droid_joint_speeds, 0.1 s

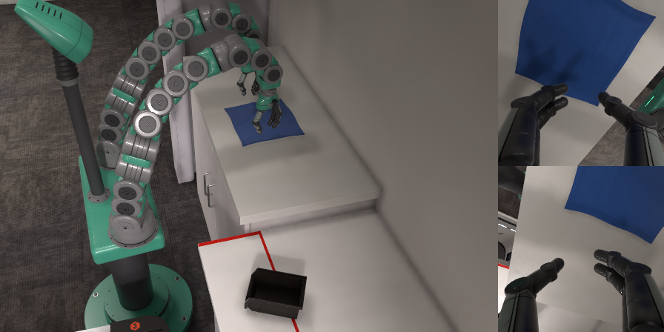R joints 21 6 -16 12 31 35 -23, 587 -145 241, 1 0 -100, 92 39 1, 44, tips 0 -34 146, 12 27 147, -12 27 147. L joints -25 10 9 10 -16 36 33, 617 117 238, 0 0 -100, -93 -36 0, 44, tips 0 34 146, 12 -27 147, -12 -27 147. Camera 32 -1450 1298, 26 70 -66, 94 -33 2

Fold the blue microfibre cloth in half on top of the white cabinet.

[-0.03, 0.24, -0.05, -0.31, -0.01, 0.12, 1.49, 0.72, 0.000, 0.118, -0.020, 0.000, -0.086, -0.020, 0.000, -0.087, -0.020, 0.07, 0.12, 0.07, -0.15, -0.02, 0.05, -1.13, 0.73, 0.000, -0.080, -0.020, 0.000, 0.077, -0.020, 0.000, 0.077, -0.020]
